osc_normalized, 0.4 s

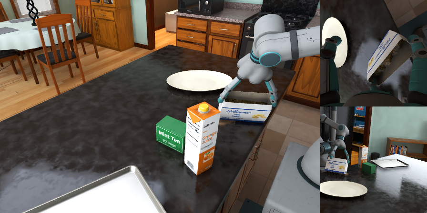R 352 -102 137, 19 -38 -91, -41 81 -42, 184, tips 0 -107 178, 97 55 176, -97 56 176. Camera 153 708 571, 52 -66 -55, -80 -61 -2

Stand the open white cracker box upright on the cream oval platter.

[0.085, -0.169, 0.028, 0.343, 0.174, 0.004, -1.00, 0.000, 0.000, 0.000, -0.026, -0.010, 0.005, 0.026, -0.011, 0.007]
